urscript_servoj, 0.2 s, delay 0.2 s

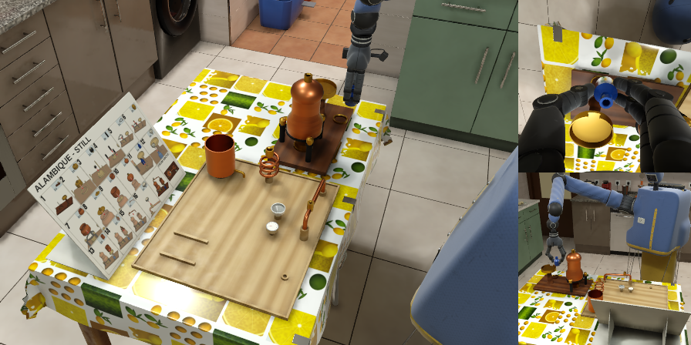R joints 125 50 -132 108 -70 17 23, 726 -398 143, -1 1 -100, -49 87 1, 29, tips 0 -27 176, 15 23 178, -15 27 178. Torso joints 580. Base. Camera -27 792 1046, 52 -53 -67, -71 -71 0
servoj([2.1820, 0.8726, -2.3124, 1.8792, -1.2200, 0.2887, 0.3981])
rq_move(206)
set_thumb([0.000, -0.027, 0.176])
set_index([0.015, 0.023, 0.178])
set_middle([-0.015, 0.027, 0.178])
set_torso([0.580])
set_base([0.000, 0.000, 0.0000])

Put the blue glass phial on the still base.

servoj([2.1032, 0.8727, -2.2766, 1.8378, -1.2126, 0.2411, 0.3753])
rq_move(231)
set_thumb([0.000, -0.016, 0.173])
set_index([0.015, 0.017, 0.176])
set_middle([-0.015, 0.017, 0.176])
